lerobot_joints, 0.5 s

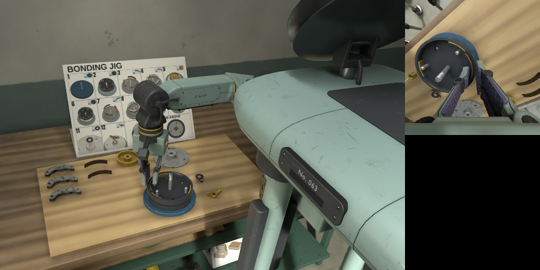R joints 27 101 -76 126 -73 95 -47, 514 229 80, 0 0 -100, 52 85 0, 13. Torso joints 612. Base. Camera -271 462 726, 77 -37 -52, -39 -92 8
{"j1.pos": 26.6, "j2.pos": 100.7, "j3.pos": -75.8, "j4.pos": 126.5, "j5.pos": -72.7, "j6.pos": 95.0, "j7.pos": -46.7, "grip.pos": 11, "t1.pos": 611.6, "forward.pos": 0.0, "left.pos": 0.0, "turn_left.pos": 0.0}

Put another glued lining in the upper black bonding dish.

{"j1.pos": 26.1, "j2.pos": 100.7, "j3.pos": -76.0, "j4.pos": 126.1, "j5.pos": -72.9, "j6.pos": 95.0, "j7.pos": -47.4, "grip.pos": 11, "t1.pos": 611.5, "forward.pos": -0.1, "left.pos": 0.1, "turn_left.pos": 0.0}
